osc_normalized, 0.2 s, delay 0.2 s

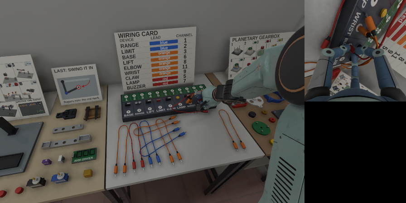R 550 -156 65, 66 3 -75, 75 -2 66, 11, tips 0 -22 148, 8 2 140, -9 3 140. Base. Camera 62 195 598, 68 -13 -72, -19 -98 0

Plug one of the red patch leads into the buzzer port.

[0.000, 0.000, 0.000, 0.000, 0.000, 0.000, 1.00, 0.000, 0.052, -0.019, 0.000, 0.000, 0.000, 0.000, 0.000, 0.000, 0.000, 0.000, 0.000]
